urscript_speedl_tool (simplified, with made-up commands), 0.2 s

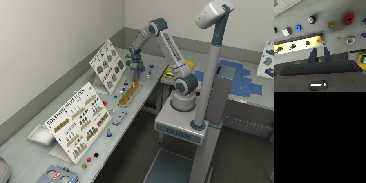R 15 1040 1599, 10 99 -5, 51 0 86, 25. Base. Camera 1148, 1 60 80, 100 -1 0

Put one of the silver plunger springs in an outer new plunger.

speedl(in_tool([0.005, 0.229, 0.101, 0.04, 0.27, 0.51]), a=5)
rq_move(198)
set_base([0.000, 0.000, 0.00])
